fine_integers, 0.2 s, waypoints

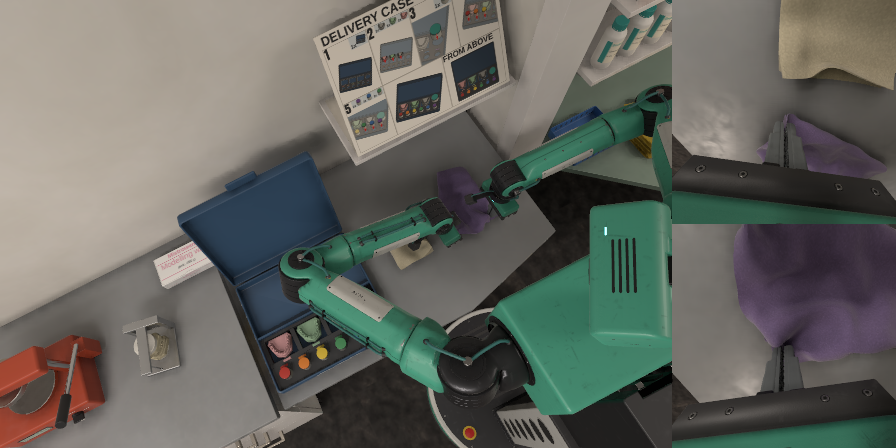R 439 -108 19, 0 4 -100, 100 0 0, 3. L 438 35 34, 0 -30 -95, 100 0 0, 2. Base. Camera 56 383 1365, 39 -5 -92, -43 -89 -14
43887,-10791,1890,-22049,-21998,-371,267,43763,3545,3420,20520,20569,-3172,246,0,0,0

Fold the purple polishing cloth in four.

43790,-11039,2389,-21980,-21922,-445,246,43655,3501,3767,20600,20654,-3053,68,-1,-18,-4
